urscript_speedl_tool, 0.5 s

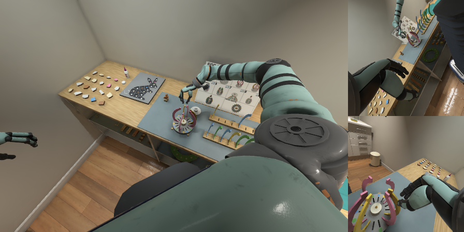R 67 530 477, -8 92 -39, -98 0 20, 10, tips 13 27 105, 17 49 107, 4 50 105. L -496 376 126, 1 100 1, -71 2 -71, 46, tips 12 -10 104, 18 -69 106, 3 -69 106. Base. Head -25 55. Camera 710, 0 82 57, 100 0 0

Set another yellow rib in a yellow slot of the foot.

speedl(in_tool([-0.038, -0.163, -0.112, -0.10, 0.02, 0.14]), a=5) # right
rq_move(204) # right
set_thumb([-0.001, -0.004, 0.000]) # right
set_index([0.001, 0.005, 0.000]) # right
set_middle([0.000, 0.008, 0.000]) # right
speedl(in_tool([0.000, 0.001, 0.000, 0.00, 0.00, 0.00]), a=5) # left
rq_move(108) # left
set_thumb([0.000, 0.000, 0.000]) # left
set_index([0.000, 0.000, 0.000]) # left
set_middle([0.000, 0.000, 0.000]) # left
set_base([0.000, 0.000, 0.000])
set_head([0.00, 0.00])
